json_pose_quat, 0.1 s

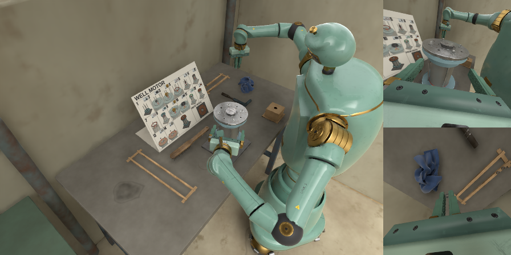R 434 -518 134, 1 0 -100, 89 46 0, 9. L 407 119 199, -3 -99 -14, -100 4 0, 108. Base. Camera 374 871 952, 18 -69 -70, -97 -24 -1
{"right": {"position": [0.434, -0.518, 0.134], "rotation": [0.004, 0.521, 0.854, 0.000], "gripper": 0.009}, "left": {"position": [0.407, 0.119, 0.199], "rotation": [0.472, 0.523, -0.543, 0.457], "gripper": 0.108}, "base": [0.000, 0.000, 0.000]}

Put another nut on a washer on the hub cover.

{"right": {"position": [0.417, -0.493, 0.158], "rotation": [-0.002, 0.449, 0.894, -0.003], "gripper": 0.007}}
